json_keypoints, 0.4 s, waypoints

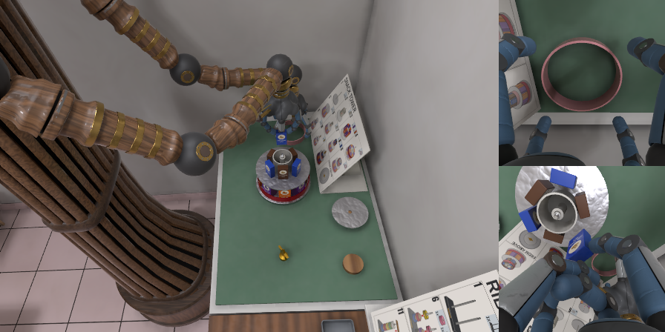R 631 169 266, 0 0 -100, -1 100 0, 0, tips 0 20 150, 26 0 180, 0 -24 108, -28 -1 179. L 684 376 72, 0 0 -100, -70 -72 0, 162, tips 0 91 179, 91 0 179, 0 -91 179, -91 0 179. Base. Camera 602 -698 1195, -8 60 -79, 100 0 -9
{"right": {"points": [631.7, 168.5, 385.6, 631.3, 158.6, 265.6, 631.2, 178.6, 265.6], "thumb": [0.0, 19.9, 149.5], "index": [26.3, 0.1, 179.7], "middle": [0.0, -24.1, 108.2], "ring": [-27.7, -0.7, 179.4]}, "left": {"points": [684.8, 375.5, 192.1, 621.2, 310.1, 72.2, 747.7, 441.0, 71.9], "thumb": [0.0, 90.9, 179.2], "index": [91.3, 0.2, 179.1], "middle": [-0.1, -90.7, 179.1], "ring": [-91.2, 0.0, 178.8]}, "base": [0.0, 0.0, 0.000]}

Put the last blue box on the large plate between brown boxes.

{"right": {"points": [631.1, 168.2, 350.3, 630.0, 157.4, 230.4, 629.6, 177.4, 230.2], "thumb": [0.0, 28.1, 138.8], "index": [11.3, 0.1, 172.3], "middle": [0.0, -26.3, 113.4], "ring": [-12.7, -0.6, 172.0]}, "left": {"points": [684.8, 375.5, 192.1, 621.3, 310.1, 72.3, 747.8, 440.9, 72.0], "thumb": [0.0, 90.3, 179.1], "index": [91.9, 0.2, 179.0], "middle": [-0.1, -91.0, 179.1], "ring": [-91.6, 0.0, 178.8]}, "base": [0.1, 0.1, 0.000]}
